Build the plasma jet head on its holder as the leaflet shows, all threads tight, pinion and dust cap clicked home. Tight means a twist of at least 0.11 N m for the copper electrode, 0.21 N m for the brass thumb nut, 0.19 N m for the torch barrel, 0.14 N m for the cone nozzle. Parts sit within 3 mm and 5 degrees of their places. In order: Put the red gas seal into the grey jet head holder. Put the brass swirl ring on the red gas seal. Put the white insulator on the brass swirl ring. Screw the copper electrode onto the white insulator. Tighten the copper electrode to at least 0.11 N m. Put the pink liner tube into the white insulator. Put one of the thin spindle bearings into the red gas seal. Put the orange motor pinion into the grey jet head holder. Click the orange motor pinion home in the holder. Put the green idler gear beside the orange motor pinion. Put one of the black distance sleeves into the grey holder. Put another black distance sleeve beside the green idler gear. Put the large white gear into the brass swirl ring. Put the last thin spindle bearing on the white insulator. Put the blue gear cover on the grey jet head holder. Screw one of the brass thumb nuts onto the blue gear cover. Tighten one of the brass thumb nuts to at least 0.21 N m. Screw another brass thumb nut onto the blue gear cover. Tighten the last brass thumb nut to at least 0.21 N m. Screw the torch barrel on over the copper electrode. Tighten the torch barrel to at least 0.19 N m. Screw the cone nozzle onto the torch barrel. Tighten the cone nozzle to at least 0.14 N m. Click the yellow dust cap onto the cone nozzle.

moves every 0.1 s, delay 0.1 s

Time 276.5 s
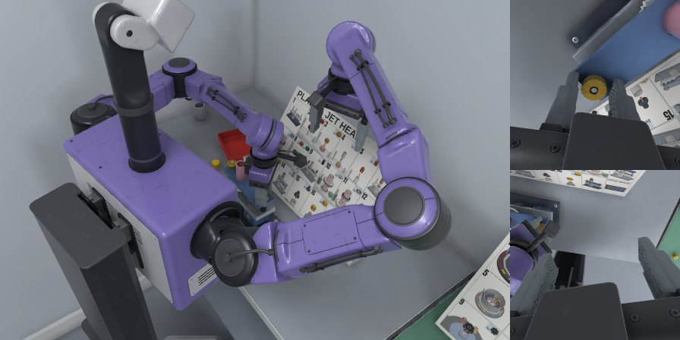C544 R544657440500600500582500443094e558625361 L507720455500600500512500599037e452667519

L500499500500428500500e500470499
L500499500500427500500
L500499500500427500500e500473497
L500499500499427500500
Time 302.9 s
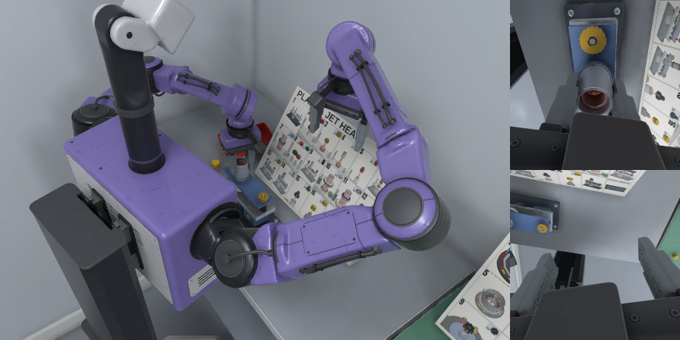C544 R544657440500600500582500443094e557625361 L492714476500600500593500536037e428674529

L500500500500500500511
hold
hold
hold
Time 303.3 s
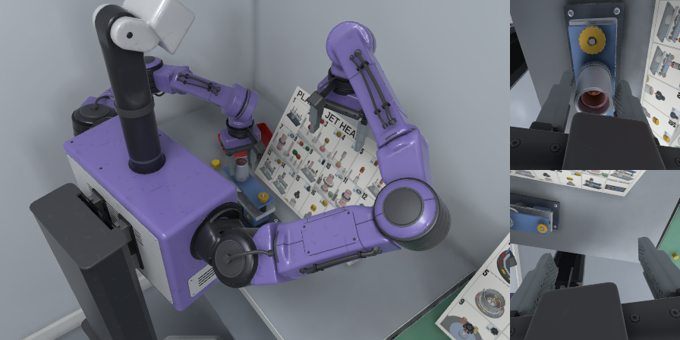C544 R544657440500600500582500443094e557625361 L492714476500600500593500536048e428674529

L500500500500496500500
L500500500500477500500
L500500500500455500500e500485501
L500500500500438500500
L500500500500429500500e499477501
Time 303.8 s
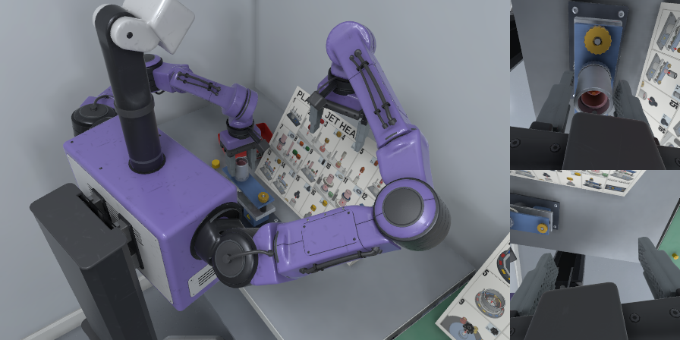C544 R544657440500600500582500443094e557626361 L492714476500600500580500560048e428670529

L500499500500426500500
L500499500500424500500e498474500
L500500500500424500500
L500500500500424500500e498476499
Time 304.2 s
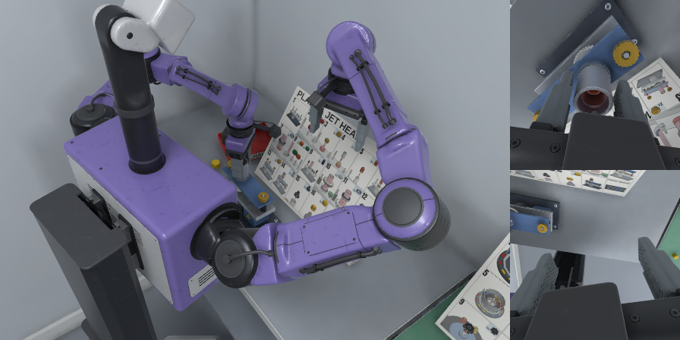C544 R544657440500600500582500443094e557626361 L492714476500600500512500599048e427662530

L500500500501424500500
L500499500501424500500e499476498
L500500500501424500500
L500499500500424500500e499476496
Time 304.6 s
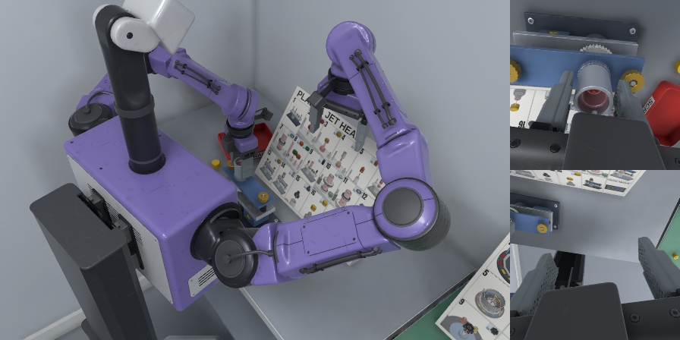C544 R544657440500600500582500443094e557625361 L492714476500600500435500576048e427654529

L500500500500424500500
L500499500500424500500e499475494
L500500500500424500500
L500499500500424500500e500475492
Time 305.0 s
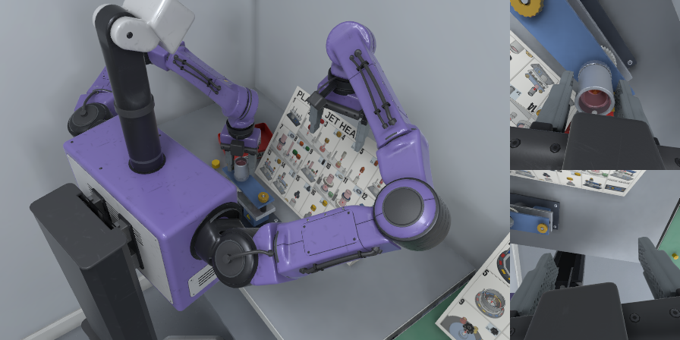C544 R544657440500600500582500443094e557626361 L492714476500600500400500503048e427645527

L500499500500425500500
L500499500500425500500e500474490
L500500500500424500500
L500500500500424500500e501473488
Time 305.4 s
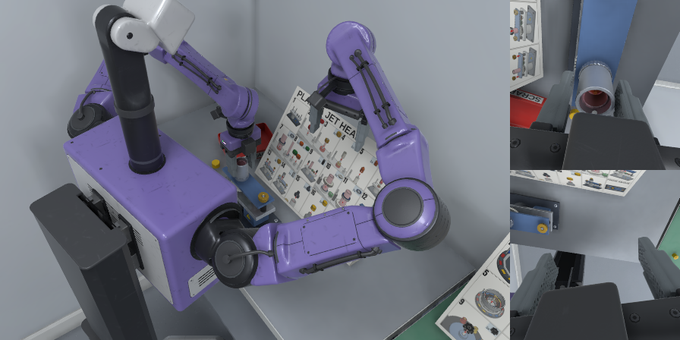C544 R544657440500600500582500443094e557626361 L492714476500600500430500429048e427637524

L500500500500424500500
L500499500500424500500e502472485
L500499500500424500500
L500499500500424500500e502471481
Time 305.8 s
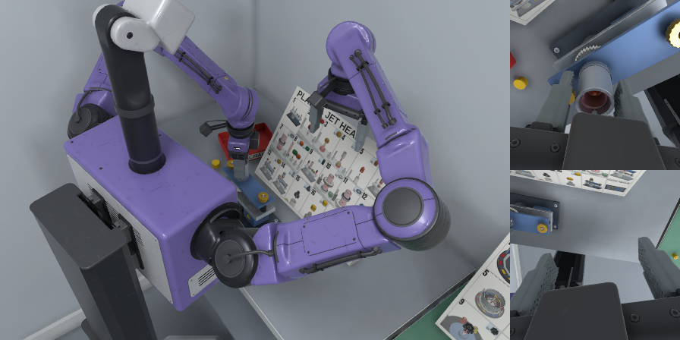C544 R544657440500600500582500443094e557625361 L492714476500600500506500400048e428628519

L500500501500424500500
L500500500500424500500e502471476
L500500500500424500500
L500499500500425500500e504471470
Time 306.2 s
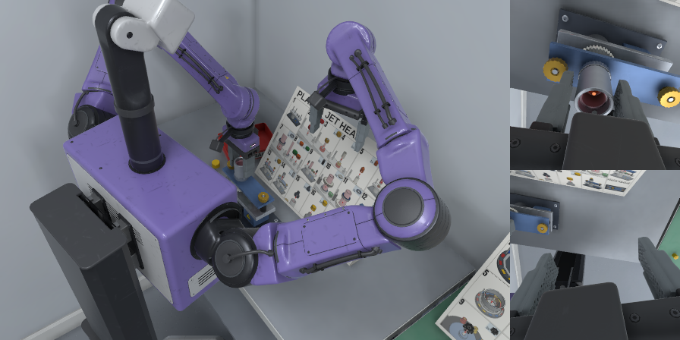C544 R544657440500600500582500443094e557625361 L492714476500600500578500437048e429618512

L500499500500425500500
L500499500500424500500e505471466
L500500501500424500500
L500500501500428500500
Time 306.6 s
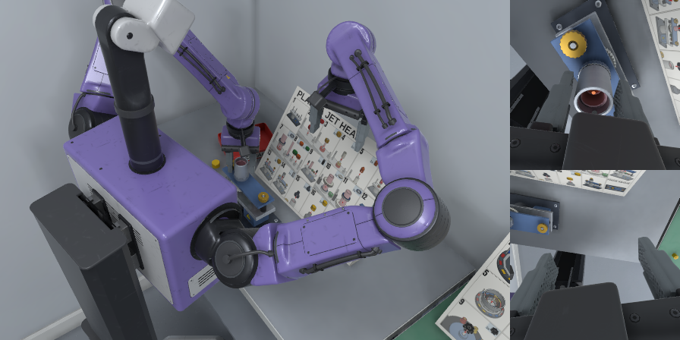C544 R544657440500600500582500443094e557625361 L492714476500600500597500525048e430609501

L500500501500447500500
hold
hold
L500500500500496500500
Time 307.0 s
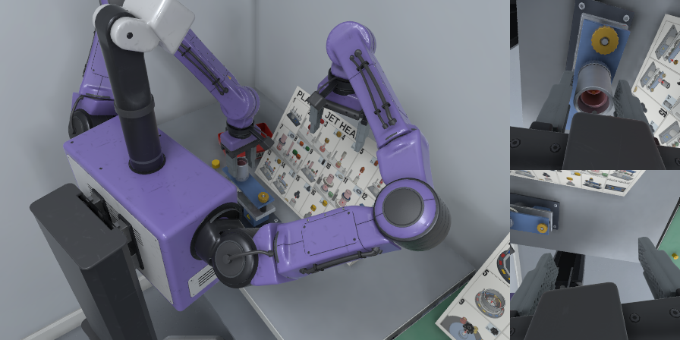C544 R544657440500600500582500443094e557625361 L492714476500600500577500564048e432604493

hold
hold
L500499500500500500460
L500499500500500500460
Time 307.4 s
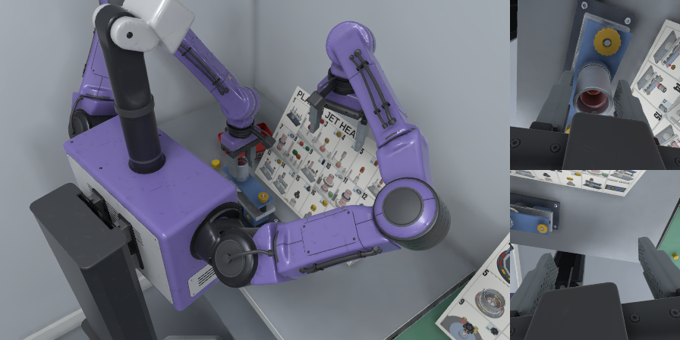C544 R544657440500600500582500443094e557625361 L492714476500600500575500566048e432604493

L500500500500500500460
L501500501500500500490
L500500501500504500490
L500500501500523500490
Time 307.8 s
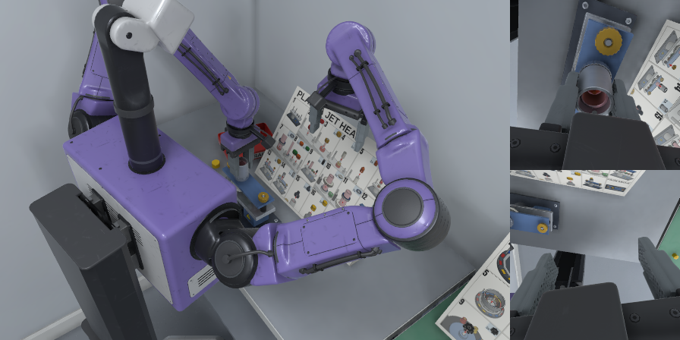C544 R544657440500600500582500443094e557625361 L492714476499600500576501565037e432604493

L500500501500545500500e495514524
L500500501500563500500
L500500501500571499500e493527539
L500500501500574499500
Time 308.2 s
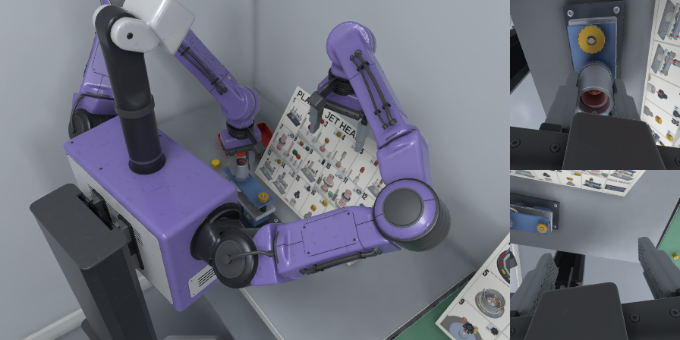C544 R544657440500600500582500443094e557626361 L492714476499600500599501514037e430609501

L500500501499575500500e493532538
L500500501499576500500
L500500501499576500500e495534532
L500500501499576500500
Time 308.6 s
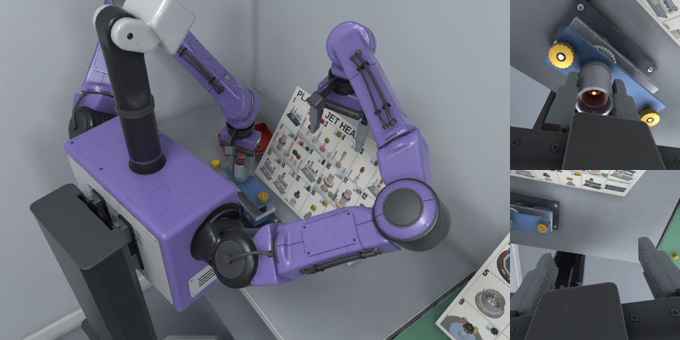C544 R544657440500600500582500443094e557626361 L492714476500600500577501437037e428618512

L500500501499576500500e496534527
L500500501499575500500
L500500501499575500500e497533522
L500500501499576500500
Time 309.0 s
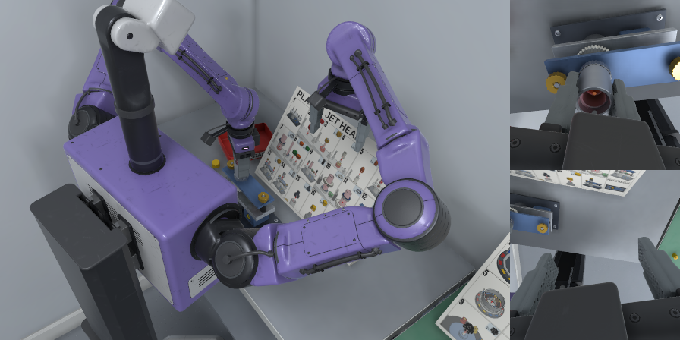C544 R544657440500600500582500443094e557626361 L492714476500600500496500400037e427628519

L500499501499576500500e498532517
L500499501499576501500
L500499501499576501500e499529513
L500499501499576501500
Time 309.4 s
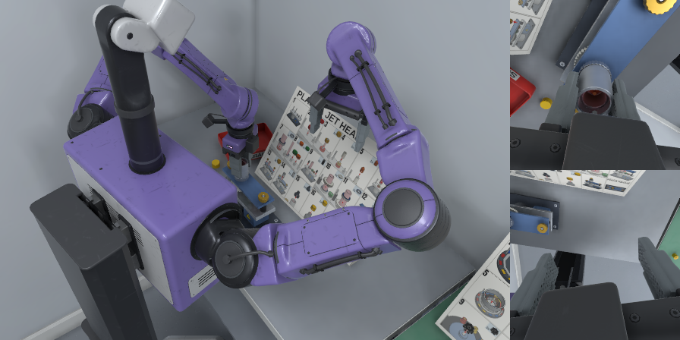C544 R544657440500600500582500443094e557626361 L492714476500600500430500428037e427637524

L500499501500576500500e499529511
L500499501500576500500
L500499501500576500500e500529508
L500499501499576501500
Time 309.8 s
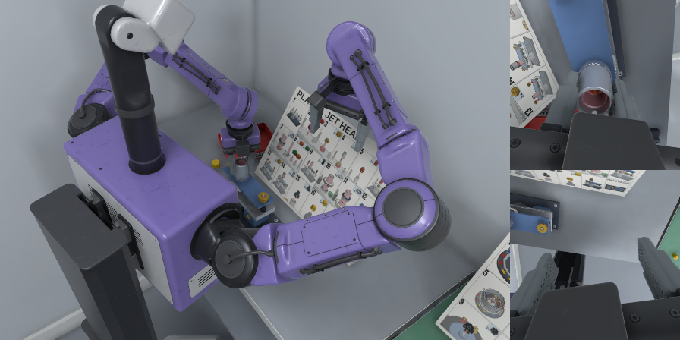C544 R544657440500600500582500443094e557625361 L492714476500600500400500503037e427646527

L500499501500576501500e501527506
L500499501500576501500
L500499501500576501500e502526504
L500499501500576501500
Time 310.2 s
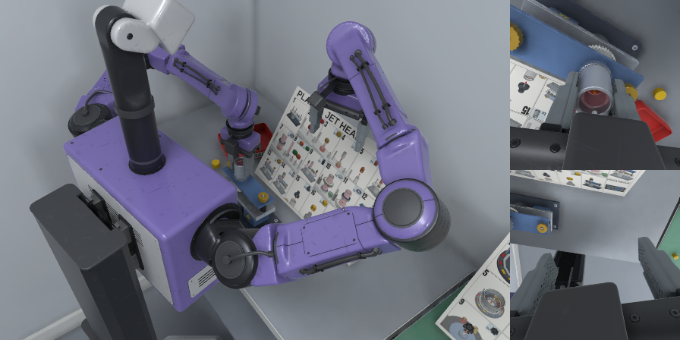C544 R544657440500600500582500443094e557626361 L492714476500600500443500582037e427654529

L500499501500576501500
L500499501500576501500e502526502
L500499501500576501500
L500499501500576501500
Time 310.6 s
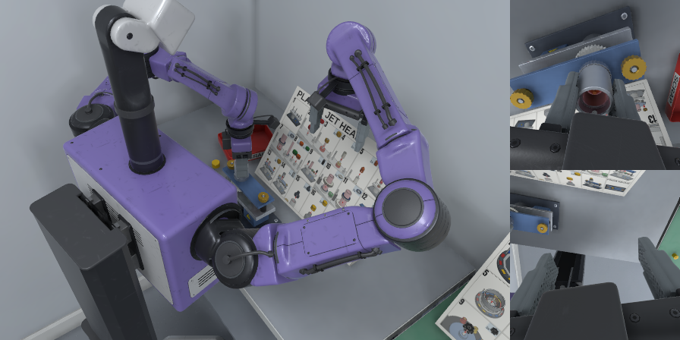C544 R544657440500600500582500443094e557625361 L492714476500600500512500599037e427663530

L500499501500576500500e502527499
L500499501500576500500
L500499501500572500500
L500499501500553500500
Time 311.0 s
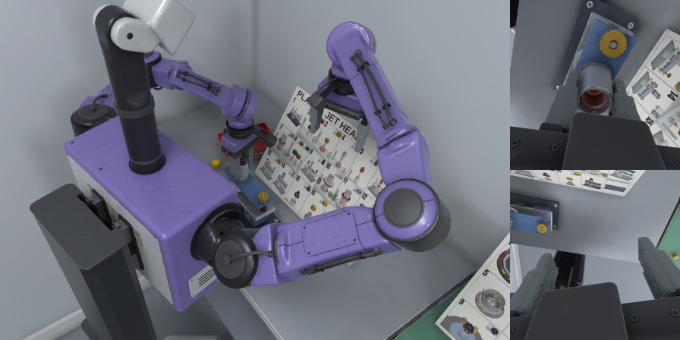C544 R545657440500600500582500443094e557625361 L492714476500600500580500559037e428671529

L500499501500531500500
hold
hold
hold
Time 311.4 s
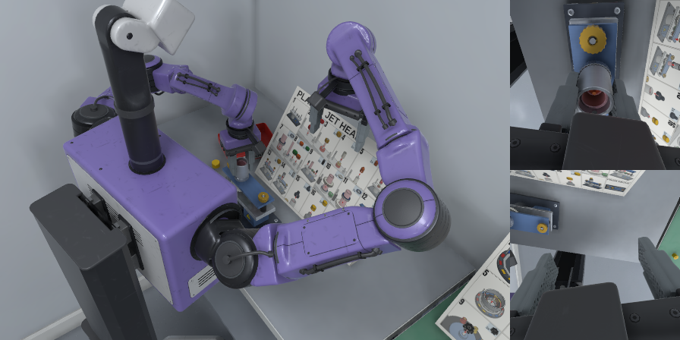C544 R544657440500600500582500443094e557625361 L492714476500600500593500536037e428673529

hold
L500499501500500501511
hold
hold
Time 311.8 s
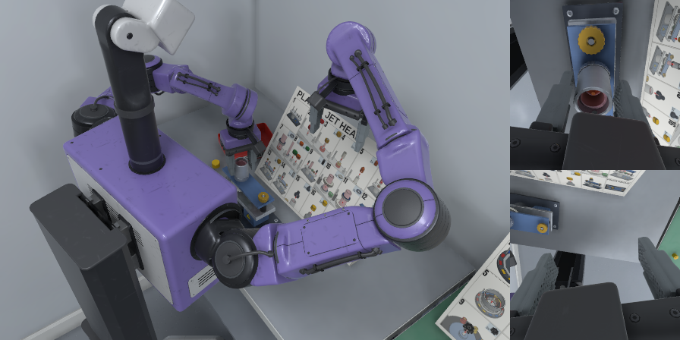C544 R544657440500600500582500443094e557625361 L492714477500600500594500535048e428672529

hold
L500500498500496500500e500503500
L500500499500477500500e499496501
L500500499500455500500
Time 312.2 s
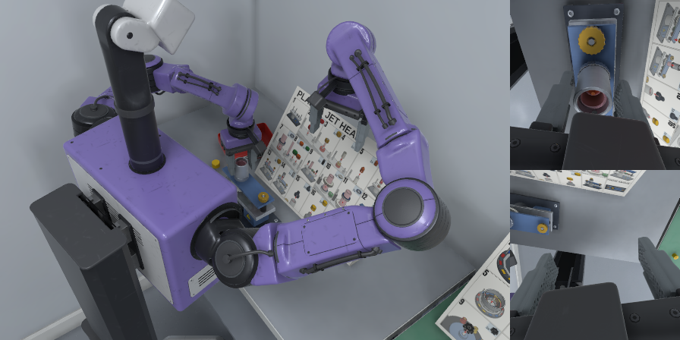C544 R544657440500600500582500443094e557625361 L492714476499600500591500541048e429673529

L500500500500437500500e498480502
L500500500500428500500
L500499500500425500500
L500499500501424500500e497473501
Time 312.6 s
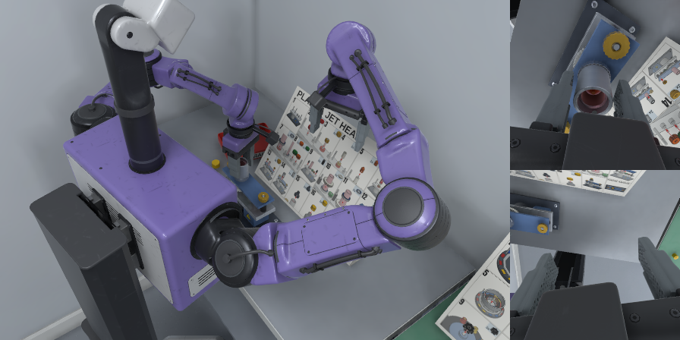C544 R544657440500600500582500443094e557625361 L492714476499600500541501591048e428665530

L500499500501424500500
L499500500501424500500e498477499
L500499500500425500500
L500500500500425500500
